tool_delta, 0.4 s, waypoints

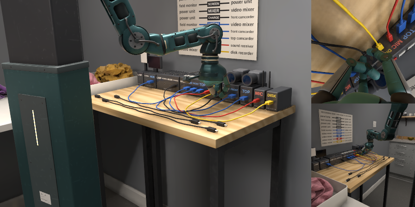R 220 315 1261, 29 83 48, 44 -56 70, 20, tips 0 29 104, 16 9 156, -7 4 152. Base. Camera 355, -1 26 97, 100 5 0

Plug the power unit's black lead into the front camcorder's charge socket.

R499503501500500500486t500500500i492496497m507496496
